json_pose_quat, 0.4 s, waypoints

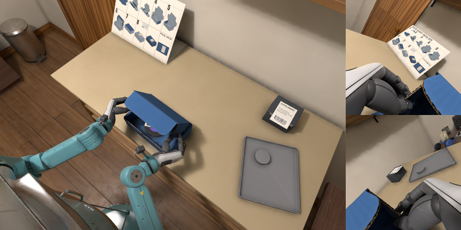R 513 -13 116, 87 42 -24, 40 -90 -16, 1, tips 13 37 124, 22 52 126, 3 54 127. L 518 212 117, 86 -45 -25, -42 -89 15, 0, tips 13 -40 124, 22 -54 125, 7 -56 127. Base. Camera 257 -188 833, 39 30 -87, 62 -79 1
{"right": {"position": [0.513, -0.013, 0.116], "rotation": [0.186, -0.780, -0.114, -0.587], "gripper": 0.001, "thumb": [0.013, 0.037, 0.124], "index": [0.022, 0.052, 0.126], "middle": [0.003, 0.054, 0.127]}, "left": {"position": [0.518, 0.212, 0.117], "rotation": [0.193, 0.782, -0.127, 0.579], "gripper": 0.000, "thumb": [0.013, -0.040, 0.124], "index": [0.022, -0.054, 0.125], "middle": [0.007, -0.056, 0.127]}, "base": [0.000, 0.000, 0.000]}

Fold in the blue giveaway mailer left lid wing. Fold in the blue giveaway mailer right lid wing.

{"right": {"position": [0.511, -0.012, 0.100], "rotation": [0.194, -0.786, -0.121, -0.575], "gripper": 0.000, "thumb": [0.018, 0.055, 0.118], "index": [0.019, 0.038, 0.120], "middle": [0.005, 0.044, 0.121]}, "left": {"position": [0.517, 0.209, 0.101], "rotation": [0.201, 0.788, -0.131, 0.567], "gripper": 0.001, "thumb": [0.019, -0.058, 0.118], "index": [0.020, -0.043, 0.121], "middle": [0.005, -0.041, 0.120]}, "base": [0.000, 0.000, -0.001]}
